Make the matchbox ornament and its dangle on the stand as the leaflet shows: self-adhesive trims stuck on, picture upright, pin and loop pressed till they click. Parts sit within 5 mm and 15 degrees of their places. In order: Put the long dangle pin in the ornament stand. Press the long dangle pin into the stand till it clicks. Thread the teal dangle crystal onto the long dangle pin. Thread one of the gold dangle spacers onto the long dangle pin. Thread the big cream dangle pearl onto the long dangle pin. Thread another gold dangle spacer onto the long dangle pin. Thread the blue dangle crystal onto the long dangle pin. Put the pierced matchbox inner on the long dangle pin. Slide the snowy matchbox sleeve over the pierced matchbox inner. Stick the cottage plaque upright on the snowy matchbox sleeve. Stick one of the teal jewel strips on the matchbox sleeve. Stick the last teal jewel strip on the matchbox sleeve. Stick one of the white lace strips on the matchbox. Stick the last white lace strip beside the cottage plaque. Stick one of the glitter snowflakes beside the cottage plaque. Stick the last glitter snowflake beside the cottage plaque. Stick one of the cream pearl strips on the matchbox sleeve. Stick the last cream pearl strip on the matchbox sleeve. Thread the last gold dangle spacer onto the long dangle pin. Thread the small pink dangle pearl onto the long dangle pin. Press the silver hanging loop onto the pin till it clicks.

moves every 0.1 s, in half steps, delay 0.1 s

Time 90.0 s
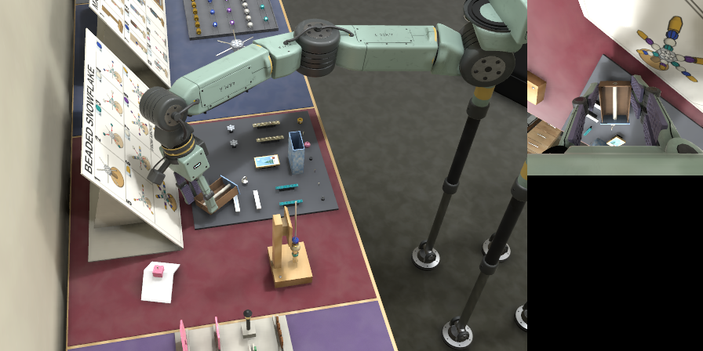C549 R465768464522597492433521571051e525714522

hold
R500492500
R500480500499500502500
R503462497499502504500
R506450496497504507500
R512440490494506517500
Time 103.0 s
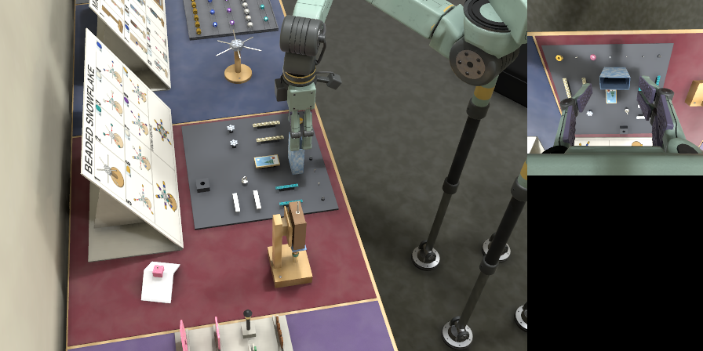C549 R516748495500600500515500401074e546701579

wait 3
R500510500
R500522500
R499528502
R499526502
R500518500
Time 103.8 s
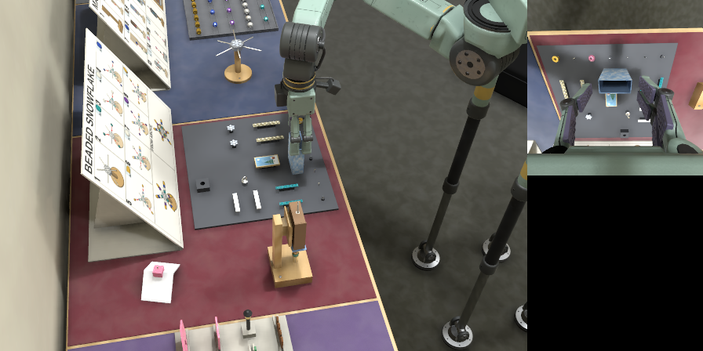C549 R516753495500600500515500401074e546703580

R500512500
R500506500
hold
hold
R500500500502500501477
hold
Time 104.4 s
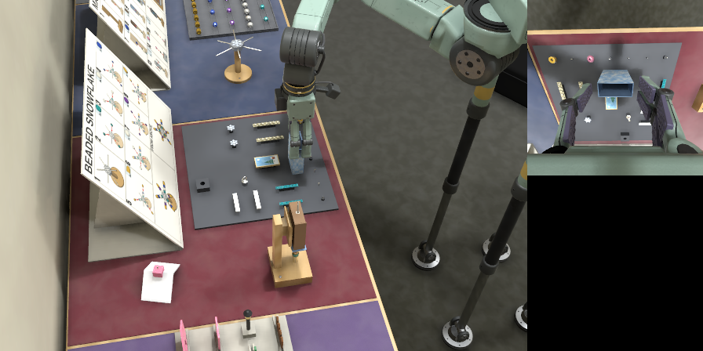C549 R516755495500600500515500401074e545704580

hold
hold
hold
hold
hold
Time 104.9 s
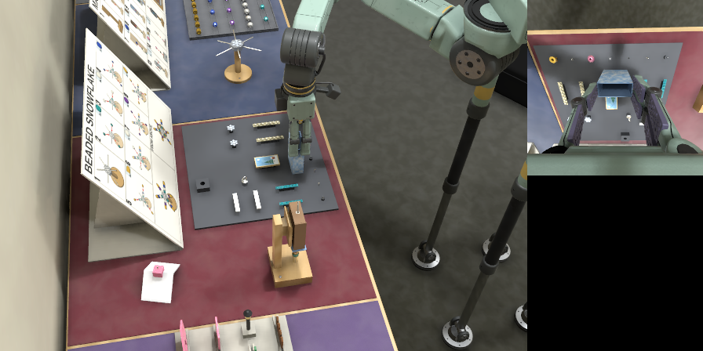C549 R516755495500600501515501401054e545704580

hold
R498474489
R495448474
R488430453
R484426434
R482424423
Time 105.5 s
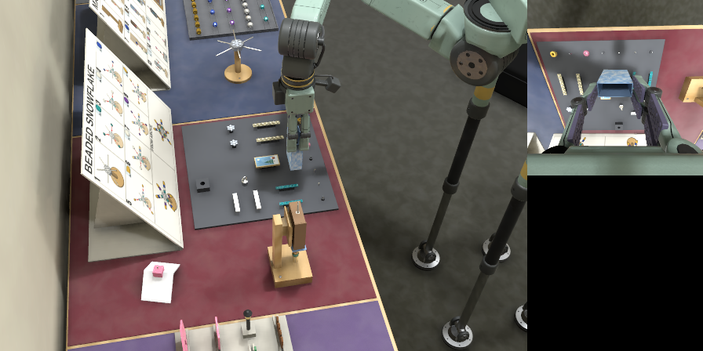C549 R514742487500600501515501401054e541697571

R481422420499498502500
R482424425
R482424425
R482422423
R482422423
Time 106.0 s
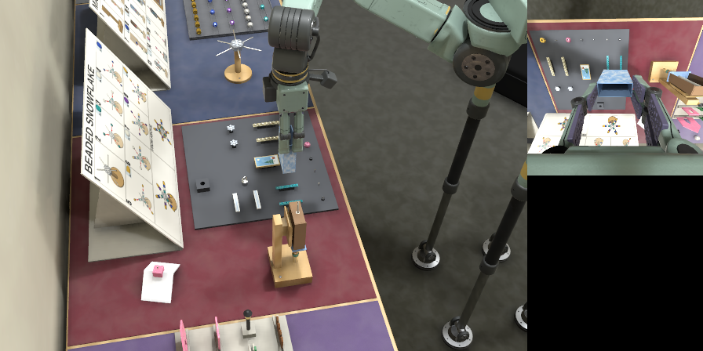C549 R509721466500600500516500401054e535685549

R482422423500498500500
R484428423
R490438419
R498450416
R507468413
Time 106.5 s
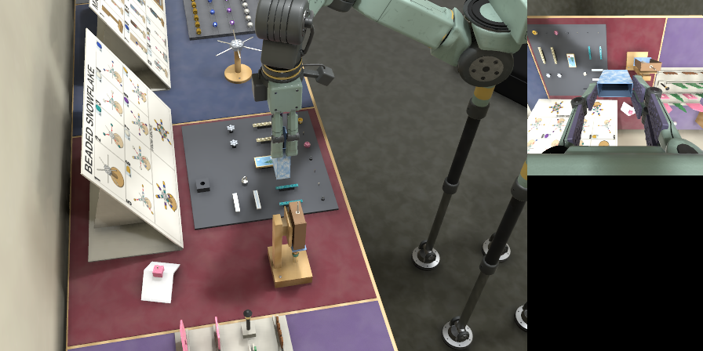C549 R506703445501600501517500401054e536677522

R516484414
R517494432
R512500457
R506502479497498501500
hold
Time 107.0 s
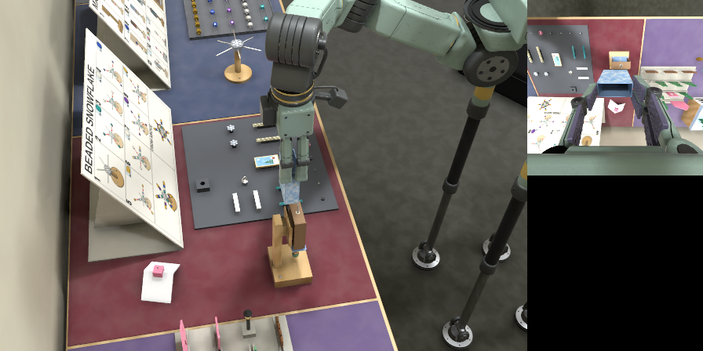C549 R509701430500600500517500401054e538676508

hold
hold
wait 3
R503502499
R506506496500500496500
R509512493499500491500
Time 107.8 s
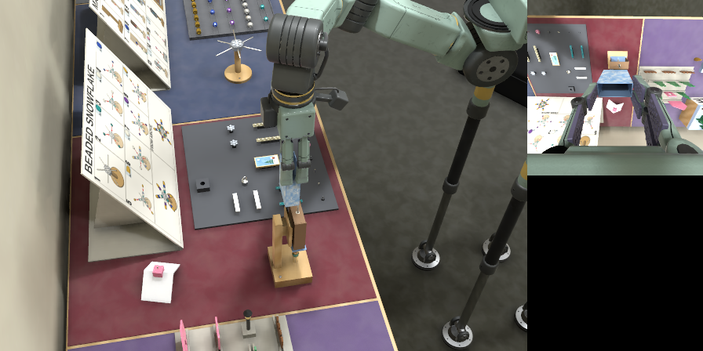C549 R510702430500600500518500402054e538676508

R509518493497500486500
R501528496496502481500
R489536500495502479500
R489536502496500483500
R493528502497500490500
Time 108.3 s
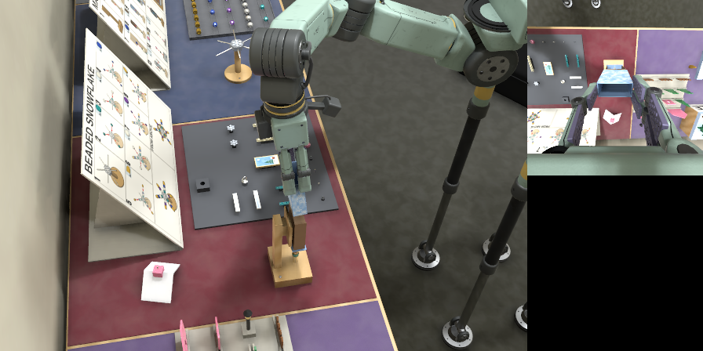C549 R509708429515599497516494402054e534683507

R500516500
R505508498
R510504495502500507500
R513504494503498514500
R517502494506498519500
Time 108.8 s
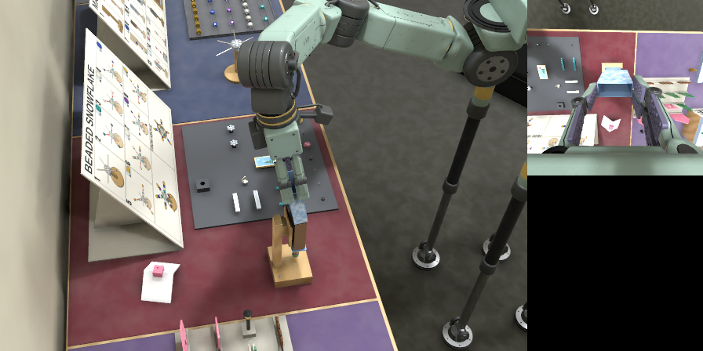C549 R510712428514599497517494402054e534684508

R519504494505500521500
R514506497504500519500
R507508498502500511500
hold
hold
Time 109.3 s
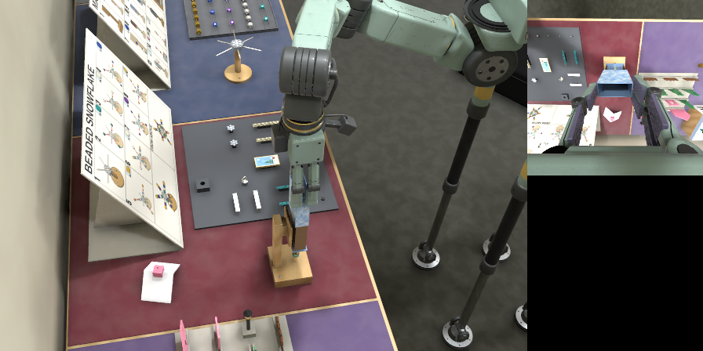C549 R514713427500600500518500402054e535681510

hold
hold
hold
R499500502
R499502504
R496510505
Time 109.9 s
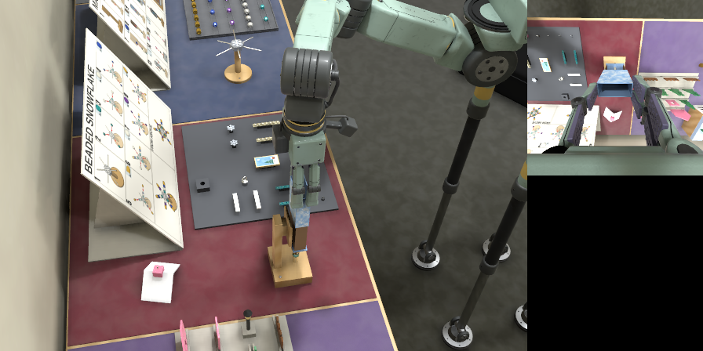C549 R514713428500600500518500402054e535681511

R497520503
R497536501
R500550500
R499558502
R500558500
